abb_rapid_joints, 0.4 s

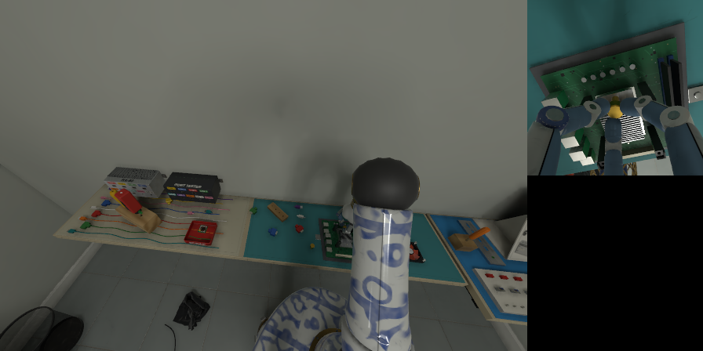R joints -26 39 -29 107 28 41 98, 510 25 57, 0 0 -100, -46 -89 0, 13, tips 0 -15 146, 13 7 146, -13 5 146. Torso joints 579. Base. Head 25 45. Camera 13 186 754, 64 30 -71, 42 -91 0
MoveAbsJ [-26.2,38.7,-29.5,107.3,28.0,41.1,97.7], vmax, fine, tool0;
g_MoveTo 13.2;
Set_thumb [0.0,-14.9,146.3];
Set_index [13.1,7.0,145.7];
Set_middle [-13.1,5.1,145.5];
Set_torso [579.4];
Set_base [0.0,0.0,0.0];
Set_head [25.1,45.1];

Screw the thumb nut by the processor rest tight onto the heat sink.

MoveAbsJ [-18.4,36.0,-19.5,107.3,17.9,39.9,63.4], vmax, fine, tool0;
g_MoveTo 18.7;
Set_thumb [0.0,-17.3,146.3];
Set_index [15.7,8.4,146.0];
Set_middle [-15.6,6.5,145.7];
Set_base [0.0,-0.1,0.0];
